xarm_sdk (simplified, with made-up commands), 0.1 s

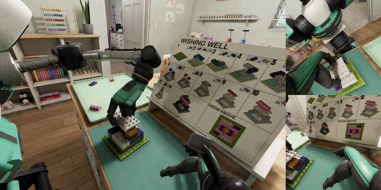R 462 -292 63, 0 70 -72, 100 0 0, 96, tips 15 -12 123, 21 106 124, 4 106 125, -13 107 122, -28 104 102. L 431 -87 108, 0 0 -100, 100 -3 0, 59, tips 15 -10 125, 24 -84 126, 7 -84 126, -10 -42 56, -22 -42 51. Camera 222 -382 393, 63 62 -48, 72 -70 4
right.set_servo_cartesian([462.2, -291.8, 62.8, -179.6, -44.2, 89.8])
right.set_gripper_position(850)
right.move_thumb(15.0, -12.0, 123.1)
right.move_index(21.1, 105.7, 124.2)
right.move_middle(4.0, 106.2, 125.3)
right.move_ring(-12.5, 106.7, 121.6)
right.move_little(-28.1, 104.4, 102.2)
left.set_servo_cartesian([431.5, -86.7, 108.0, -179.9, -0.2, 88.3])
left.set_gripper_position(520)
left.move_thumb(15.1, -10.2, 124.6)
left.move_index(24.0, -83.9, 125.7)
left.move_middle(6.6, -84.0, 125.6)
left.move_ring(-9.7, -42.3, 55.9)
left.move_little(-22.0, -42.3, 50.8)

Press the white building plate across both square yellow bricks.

right.set_servo_cartesian([462.7, -291.7, 63.5, -179.7, -44.2, 89.8])
left.set_servo_cartesian([431.7, -88.5, 106.4, -180.1, 0.0, 88.3])
left.set_gripper_position(390)
left.move_thumb(16.0, -25.3, 123.6)
left.move_index(23.5, -76.6, 125.5)
left.move_middle(6.3, -75.8, 124.5)
left.move_ring(-9.8, -42.1, 56.2)
left.move_little(-21.5, -41.9, 51.1)
